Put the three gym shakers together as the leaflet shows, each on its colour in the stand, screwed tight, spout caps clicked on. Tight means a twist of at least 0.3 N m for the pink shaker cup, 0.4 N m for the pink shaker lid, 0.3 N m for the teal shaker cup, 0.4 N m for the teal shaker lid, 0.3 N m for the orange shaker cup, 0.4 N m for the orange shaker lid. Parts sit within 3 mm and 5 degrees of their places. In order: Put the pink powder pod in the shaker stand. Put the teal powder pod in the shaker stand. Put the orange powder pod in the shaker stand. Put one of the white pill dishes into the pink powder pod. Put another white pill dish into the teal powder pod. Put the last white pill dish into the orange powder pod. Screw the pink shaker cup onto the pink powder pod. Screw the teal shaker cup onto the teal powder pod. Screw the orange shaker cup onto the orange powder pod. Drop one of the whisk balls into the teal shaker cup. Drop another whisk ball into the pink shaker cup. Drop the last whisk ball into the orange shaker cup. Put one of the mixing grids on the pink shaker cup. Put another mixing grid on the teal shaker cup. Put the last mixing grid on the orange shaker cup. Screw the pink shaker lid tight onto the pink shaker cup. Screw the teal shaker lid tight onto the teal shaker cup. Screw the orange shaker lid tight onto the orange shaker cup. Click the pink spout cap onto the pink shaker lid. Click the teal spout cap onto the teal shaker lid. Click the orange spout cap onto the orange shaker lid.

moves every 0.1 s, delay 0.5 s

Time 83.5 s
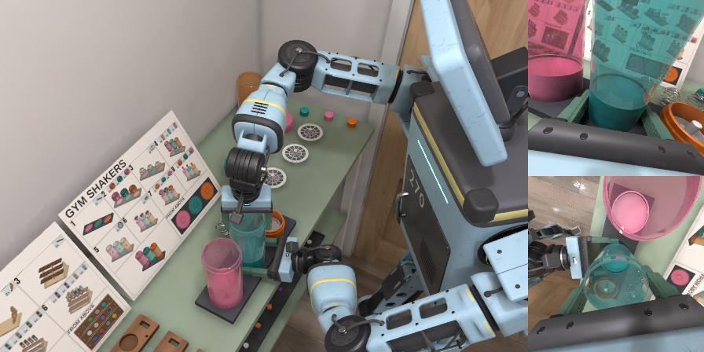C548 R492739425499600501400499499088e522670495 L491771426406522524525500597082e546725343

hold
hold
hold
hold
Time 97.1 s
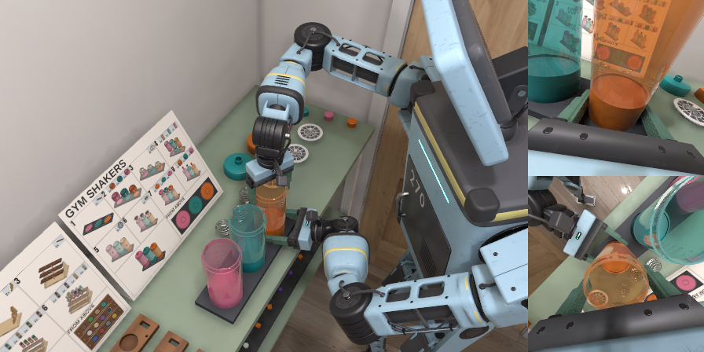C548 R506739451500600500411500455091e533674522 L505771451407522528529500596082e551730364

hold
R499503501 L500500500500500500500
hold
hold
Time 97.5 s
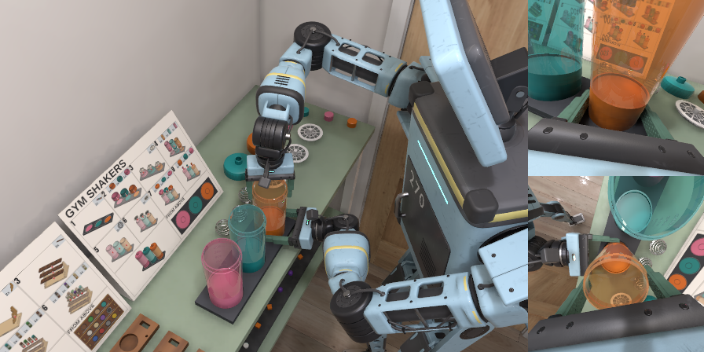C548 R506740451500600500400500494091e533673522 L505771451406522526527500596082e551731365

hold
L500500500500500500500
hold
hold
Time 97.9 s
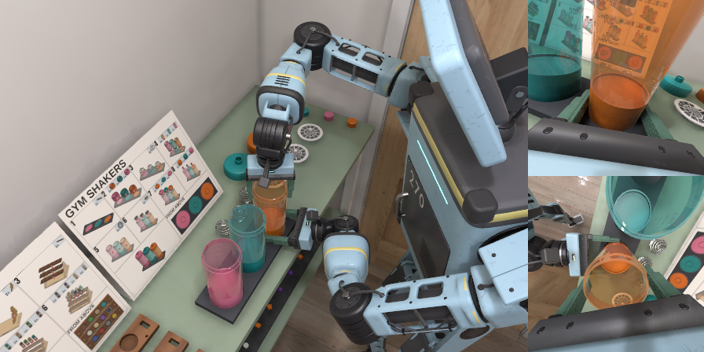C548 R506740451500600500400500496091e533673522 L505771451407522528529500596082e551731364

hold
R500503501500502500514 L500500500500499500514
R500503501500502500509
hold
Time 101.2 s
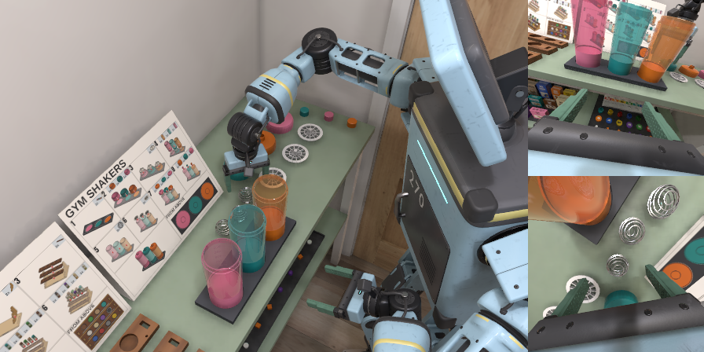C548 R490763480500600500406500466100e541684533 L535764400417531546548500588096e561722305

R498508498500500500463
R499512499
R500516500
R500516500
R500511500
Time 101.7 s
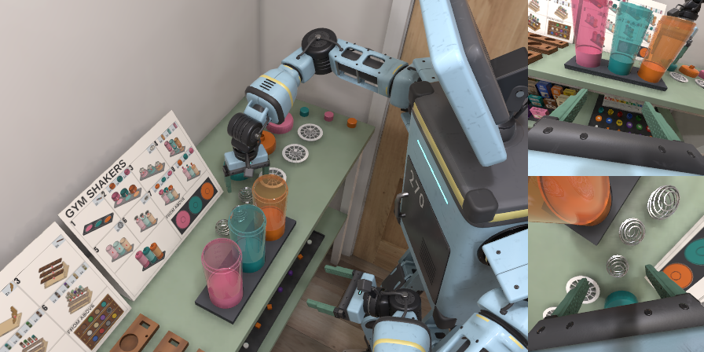C548 R489763480499600500406500466093e541684533 L535764400417531546548500588096e561722305

hold
hold
hold
R500500500500500500497
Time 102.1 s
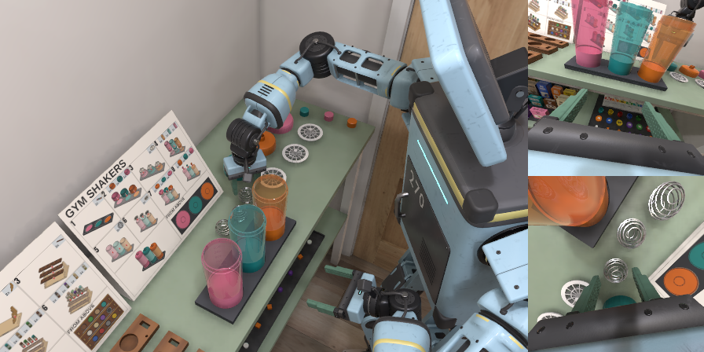C548 R489768480500600500406500466056e540686531 L535765400417531546548500588096e561722305

R500500500500500500496
hold
R500500500500500500497
hold
R500500500500500500497
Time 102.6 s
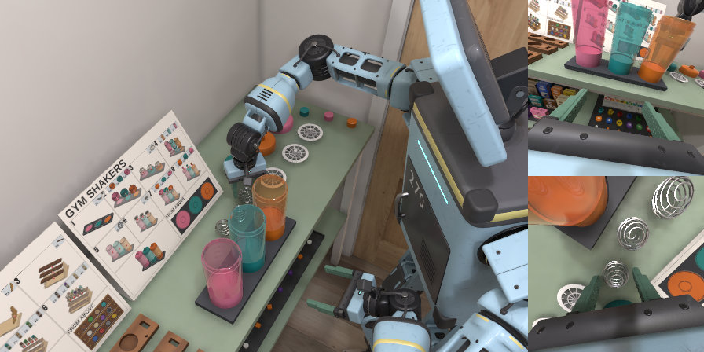C548 R489771479500600500406500466056e539688531 L535764400417531546548500588096e561722305

hold
R500500500500500500497
hold
R500500500500500500497
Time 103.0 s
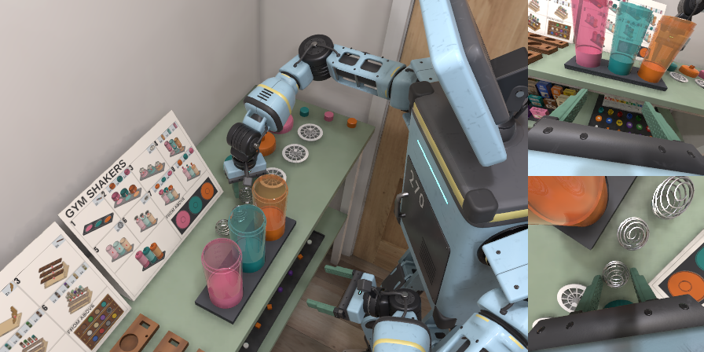C548 R489771479500600500406500466049e539688531 L535765400417531546548500588096e561722305

hold
hold
R500494500500500500496
R500484500500500500509
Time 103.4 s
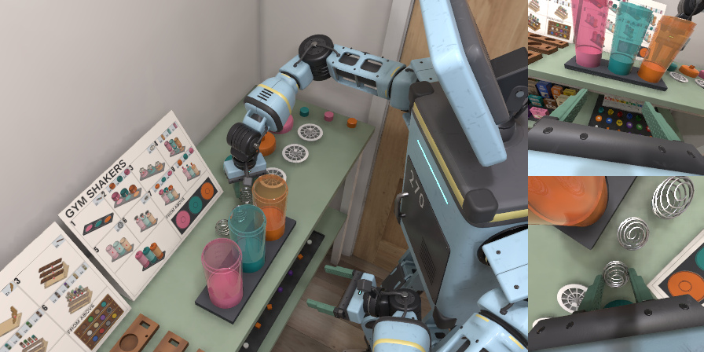C548 R489771479500600500406500466043e539688531 L535765400417531546548500588096e561722305

R500469499
R499455498
R497446494
R495443489e496475496
R493443482500499499500
R490445476
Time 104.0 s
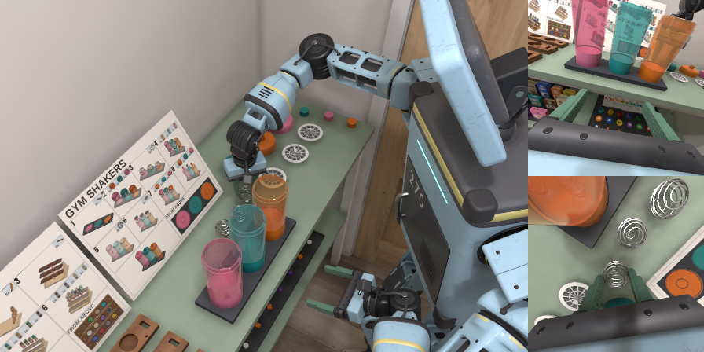C548 R489768480499600500406499466042e540687531 L535765400417531546548500588096e561722305

R489451468500498499500
R489457461501498500500
R491464454500498500500
R495472448500498500500
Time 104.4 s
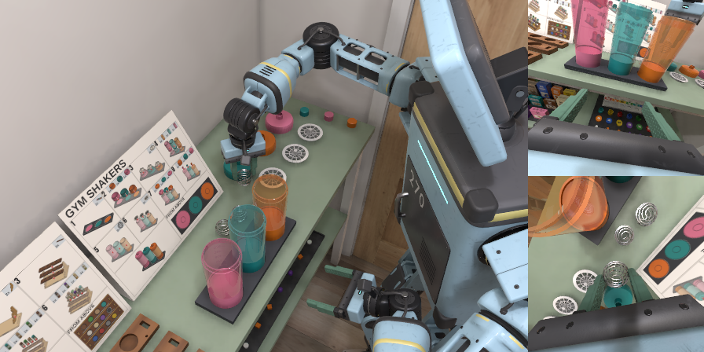C548 R488746477499600500406499466043e540678532 L535765400417531546548500588096e561722305

R503479445500497500500e483485460
R512485443500497500500e486486462
R518491447
R521501454500498500500
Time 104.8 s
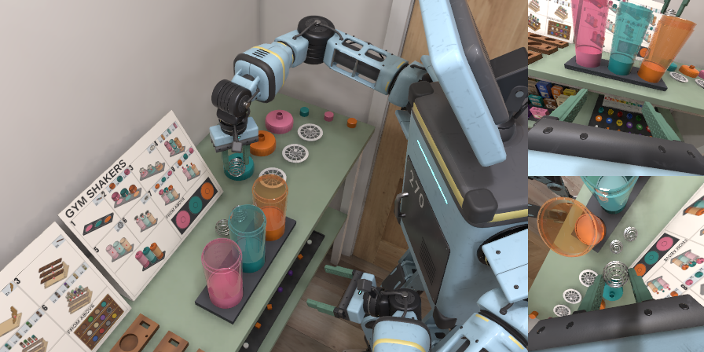C548 R483725464500600500407500464043e533669522 L535765400417531546548500588096e561722305

R518507467
R512514481499499500500
R505514493
R501507498
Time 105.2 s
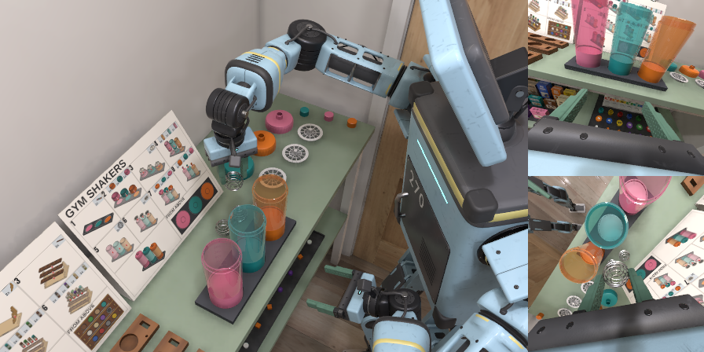C548 R485714441500600500408500460043e526663505 L535764400417531546548500588096e561722305

R500501500
hold
hold
hold
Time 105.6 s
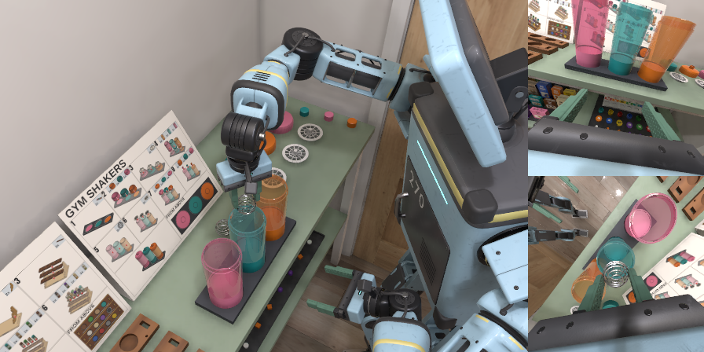C548 R492717426500600500409500458043e523663496 L535764400417531546548500588096e560722305

R499503500
R499507500
R499514500
R500520500
R500527501
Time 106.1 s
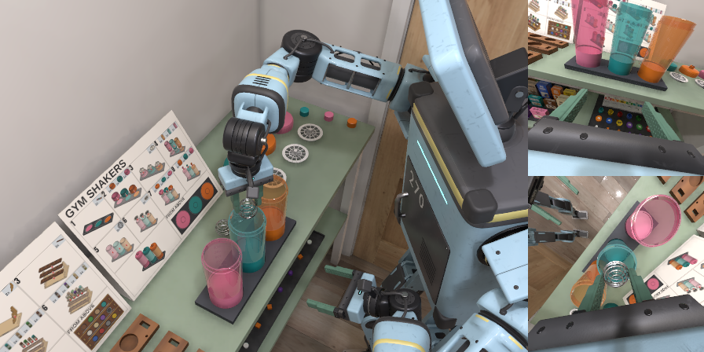C548 R492719425500600500409500458043e523664496 L535764400417531546548500588096e560722305

R500530500
R501531500
R501531500
R500531500
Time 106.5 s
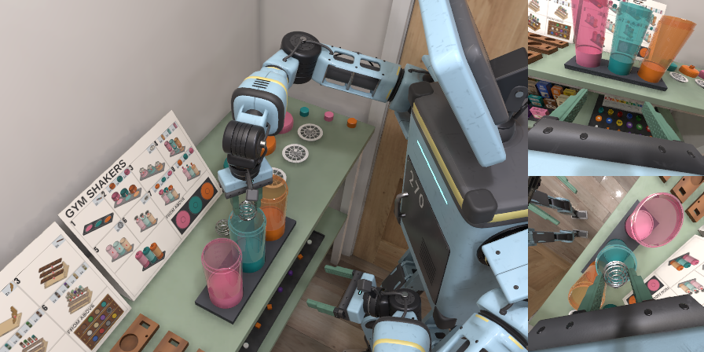C548 R492722425500600500409500458043e522665496 L535765400417531546548500588096e560722305

R500531500
R500528500
R500525501
R500515501
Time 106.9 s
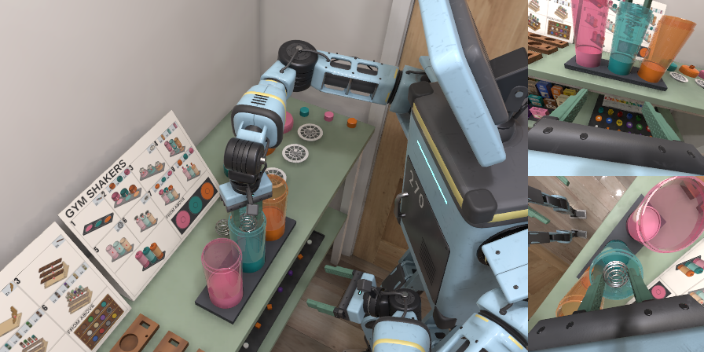C548 R492734425500600500409500458043e521672496 L535765400417531546548500588096e560722305

hold
hold
hold
hold
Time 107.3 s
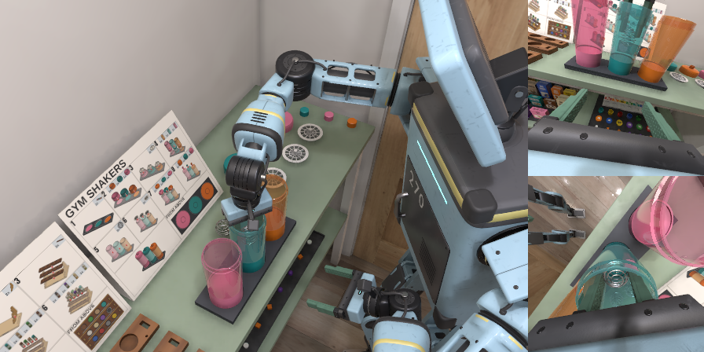C548 R492747425500600500409500458043e521678496 L535765400417531546548500588096e560722305

R500500500500500500515
R500500500500500500503
hold
hold
hold
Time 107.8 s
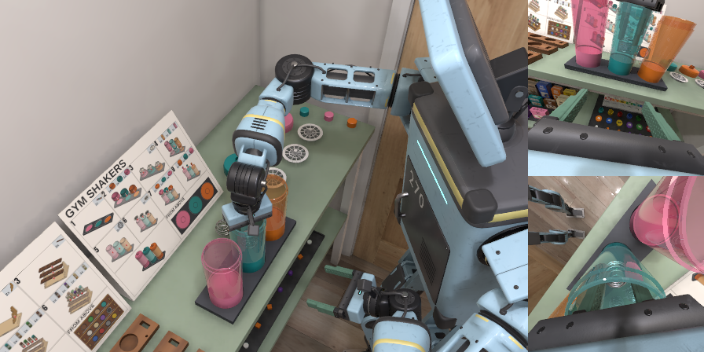C548 R492751426500600500409500458043e521680496 L535764400417531546548500588096e560722305

hold
R500500500500500500490
hold
hold
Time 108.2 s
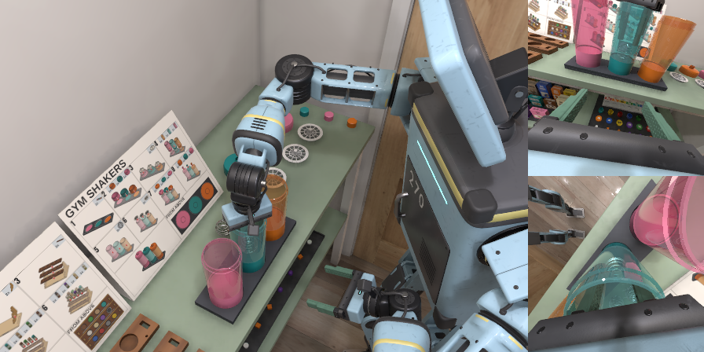C548 R492751426500600500409500458046e521680496 L535765400417531546548500588096e560722305

hold
R500494500
R500483500
R500468500e501480502
R500454500
R500446500
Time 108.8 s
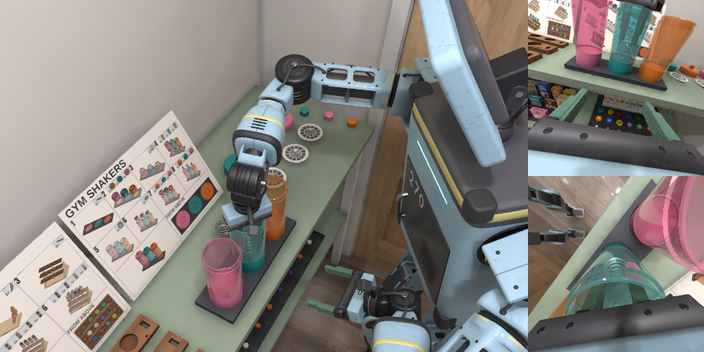C548 R492751426500600500409500458036e521680495 L535765400417531546548500588096e560722305

R500446500
R498454502
R495467506500502500500
R489485515500506500500
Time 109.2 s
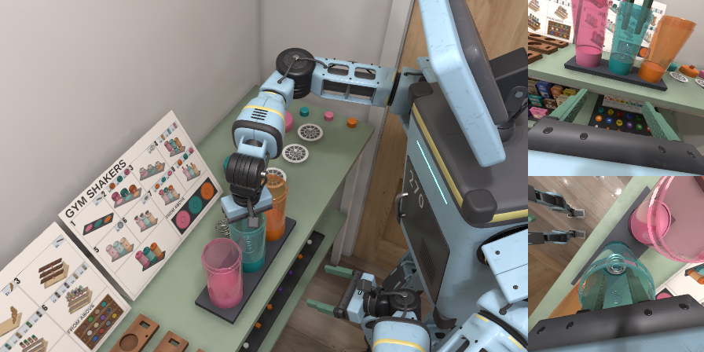C548 R492741426500600500409500458036e521676496 L535765400417531546548500588096e560722305

R481500526500511500500
R474514536501514500500
R470524541500516500500
R472531540500516500500 L500500500
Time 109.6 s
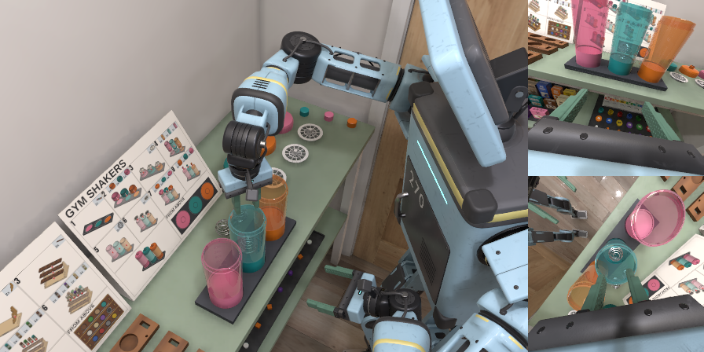C548 R492720426500600500409500458036e523665497 L535764400417531546548500588096e560722305

R477535532500513500500
R485540520500509500500
R493547509
R498552503e498521497
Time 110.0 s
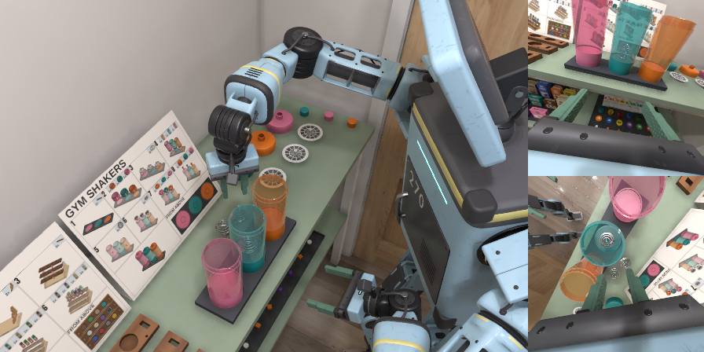C548 R483721438500600500403500474036e524665502 L535765400417531546548500588096e560722305

R500554500
R500547500
R500537500
R500521500
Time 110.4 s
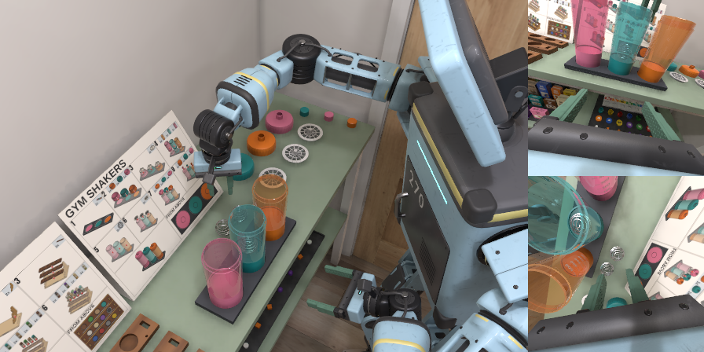C548 R474738450501600500400501491036e525673507 L535765400417531546548500588096e560722305

R500508499
hold
hold
hold
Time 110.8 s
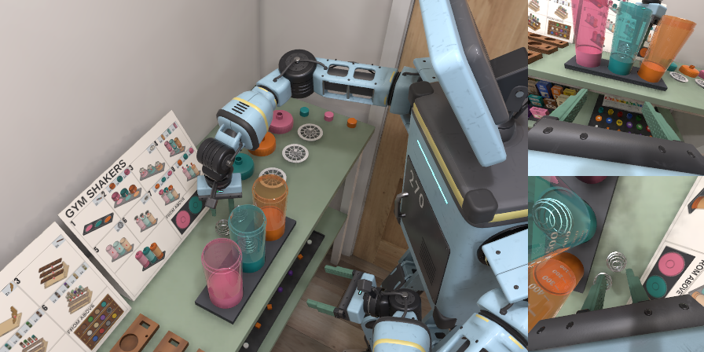C548 R474759450501600500400501491036e524683506 L535765400417531546548500588096e561722305

hold
R500500501500500500520
hold
R500500500
hold
R500501499
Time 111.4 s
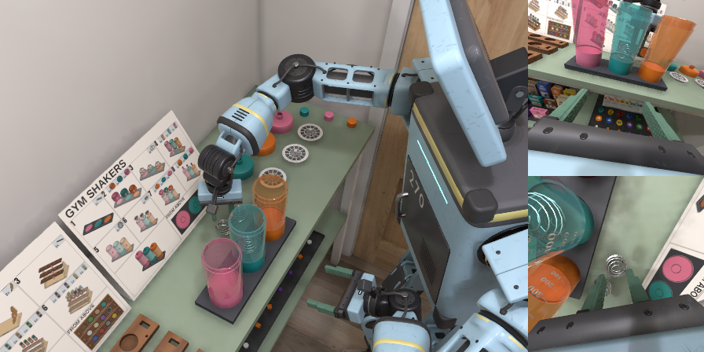C548 R474763450500600500400500491036e524686505 L535765400417531546548500588096e561722305

R499502498
R499506498
R500511498
R500515500
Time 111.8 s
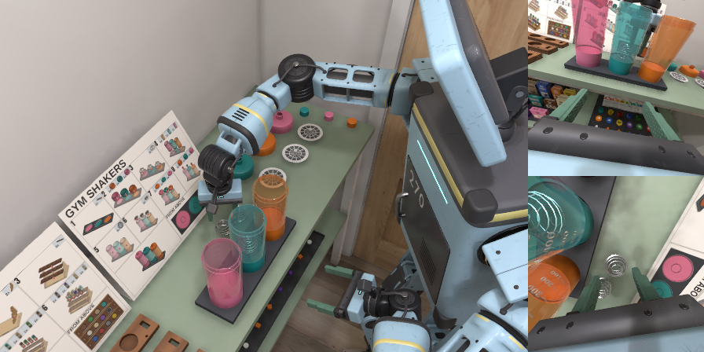C548 R474763450500600500400500491056e524686505 L535765400417531546548500588096e561722305

R500517500
R500513500
R500506500
hold
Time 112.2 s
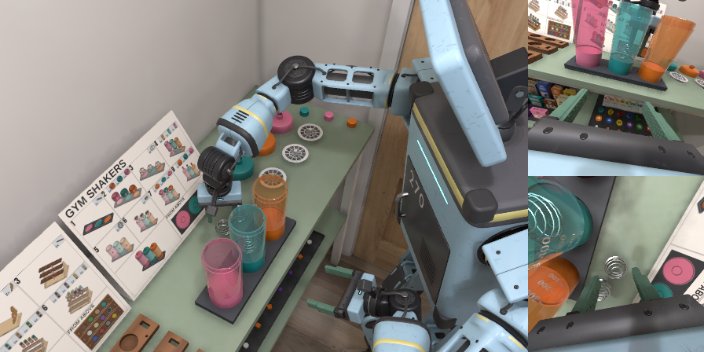C548 R474764450500600500400500491056e524687504 L535765400417531546548500588096e561722305

hold
R500501500500500500497
R500501500500500500496
R500500500500500500509
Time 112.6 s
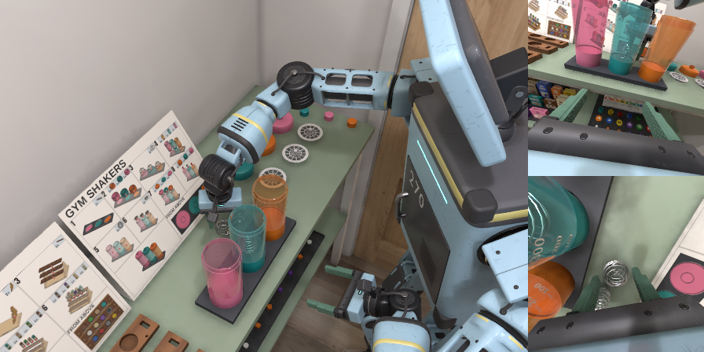C548 R474770450500600500400500491056e524690503 L535765400417531546548500588096e561722305

R500499500500500500497
R500499500500500500497
hold
R500500500500500500497
hold
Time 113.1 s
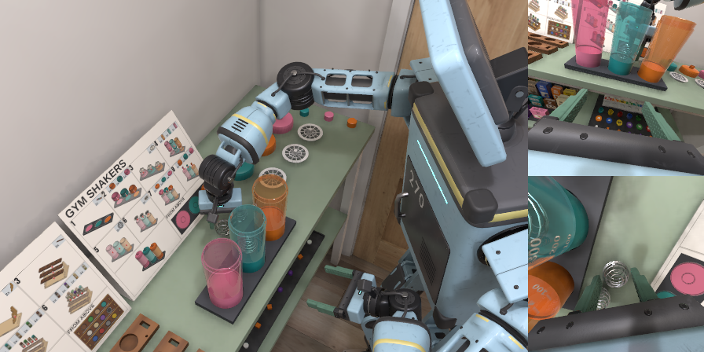C548 R474771450500600500400500491052e524691502 L535765400417531546548500588096e561722305

hold
R500500500500500500509
R500500500500500500497
R500500500500500500496
hold
R500500500500500500497
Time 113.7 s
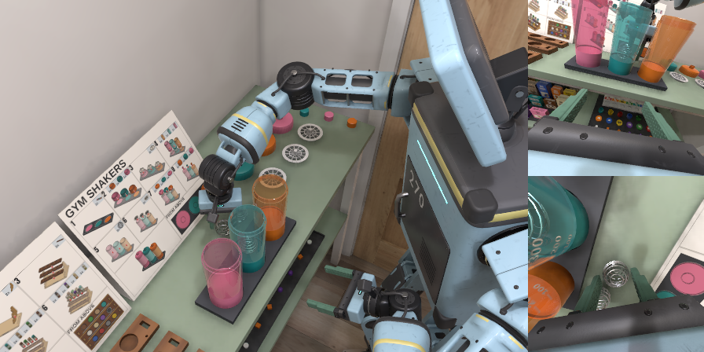C548 R474770449500600500400500491052e524690503 L535765400417531546548500588096e561722305

hold
R500500500500500500497
hold
R500500500500500500497
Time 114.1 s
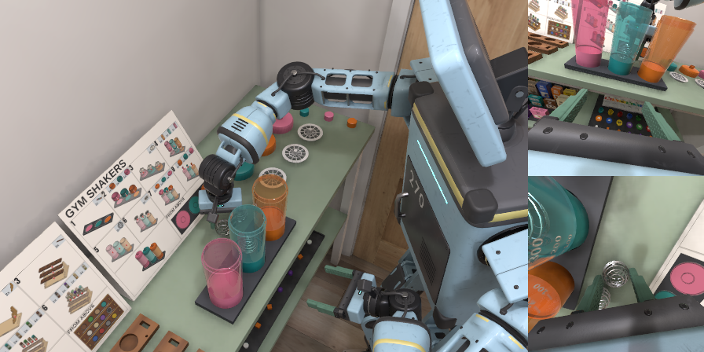C548 R474770450500600500400500491046e524690503 L535765400417531546548500588096e561722305

hold
hold
R500494500500500500496
R500481500500500500509
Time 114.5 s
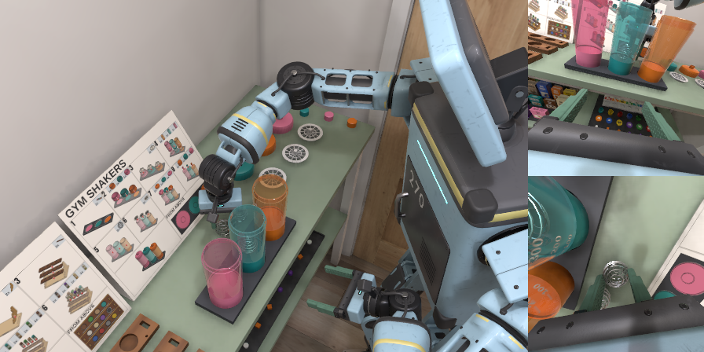C548 R474770449500600500400500491041e524690503 L535765400417531546548500588096e561722305

R500464500
R500449499
R499439497
R496435493
R493437486e497468487
R489439477501499500500
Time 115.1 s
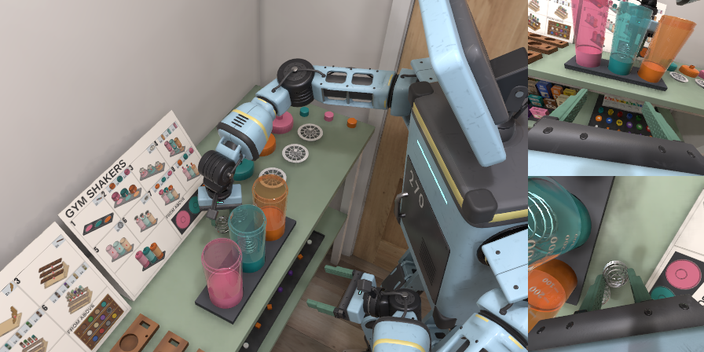C548 R474765450500600500400500491040e524689503 L535765400417531546548500588096e561722305

R488446466501498500500
R489457456500498500500
R493470447500497500500
R501483439500497500500
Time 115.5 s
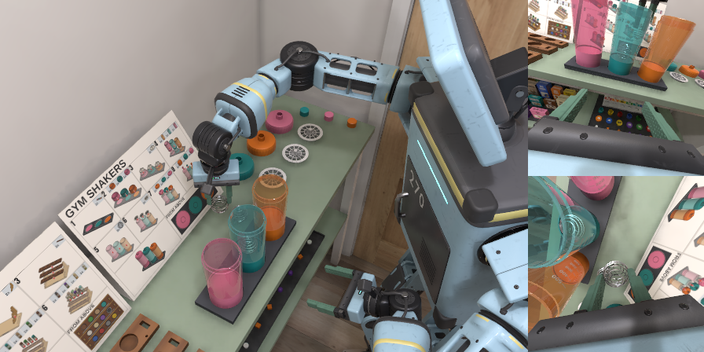C548 R473739447500600500400500491040e524677505 L535765400417531546548500588096e561722305

R511494437500497501500
R521501441500497501500
R523507454
R518512471499498500500
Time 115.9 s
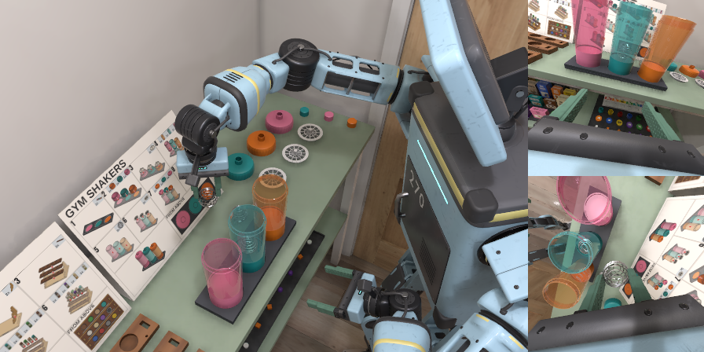C548 R468717432500600500401500489040e521666490 L535765400417531546548500588096e561722305

R510511486
R504506495
hold
hold
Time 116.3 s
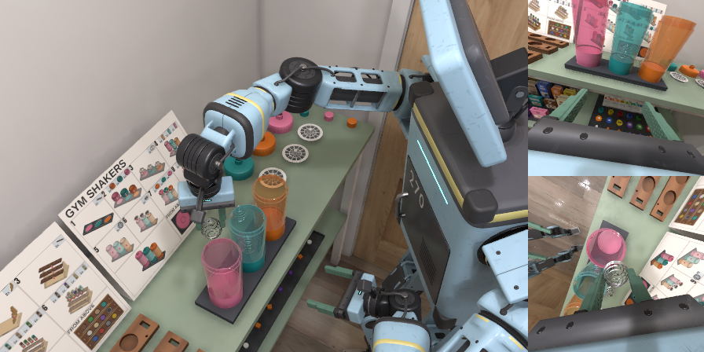C548 R474715406500600501401500484040e521664468 L535765400417531546548500588096e561722305

hold
hold
R500503500
R500507500
